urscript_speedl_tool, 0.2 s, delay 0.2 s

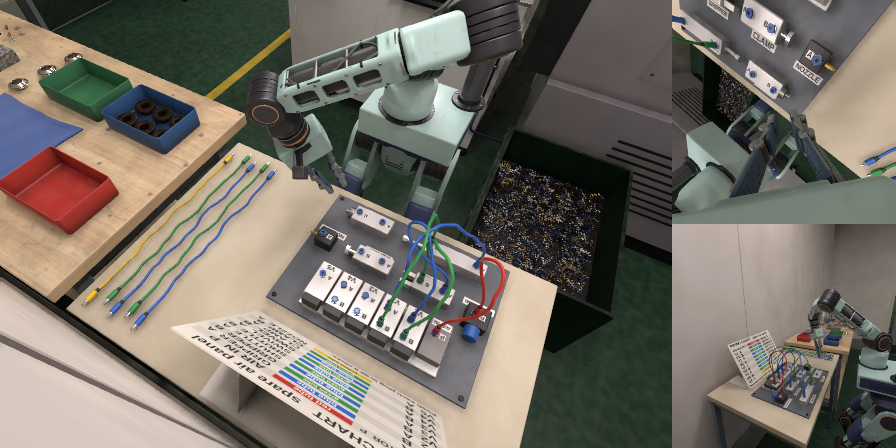R 18 661 581, 43 89 14, -85 45 -27, 22. Base. Camera 1651, 3 82 57, 100 -4 0

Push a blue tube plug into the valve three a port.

speedl(in_tool([-0.082, 0.102, -0.020, -0.05, -0.36, 0.67]), a=5)
rq_move(214)
set_base([0.000, 0.000, 0.00])
